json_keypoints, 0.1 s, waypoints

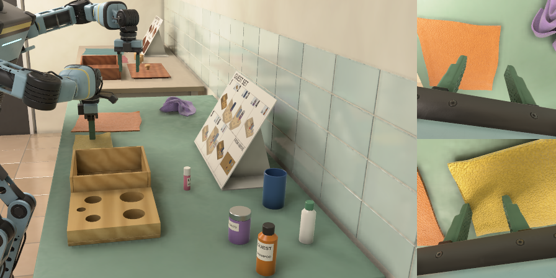R 434 -30 825, 0 0 -100, 24 -97 0, 48. L 520 300 1005, -1 0 -100, 100 -1 -1, 60. Base. Camera 862 -1698 1391, 0 95 -33, 100 1 2
{"right": {"points": [433.6, -30.2, 945.3, 425.6, 2.7, 825.2, 442.2, -63.6, 825.3]}, "left": {"points": [520.3, 300.1, 1125.0, 559.6, 299.8, 1004.8, 479.6, 300.3, 1005.2]}, "base": [0.0, 0.0, 0.000]}

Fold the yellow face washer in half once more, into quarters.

{"right": {"points": [434.1, -31.0, 941.2, 426.3, 2.0, 821.2, 442.8, -64.4, 821.3]}, "left": {"points": [520.5, 300.1, 1124.8, 559.8, 299.7, 1004.5, 479.7, 300.2, 1005.0]}, "base": [0.1, 0.0, 0.000]}
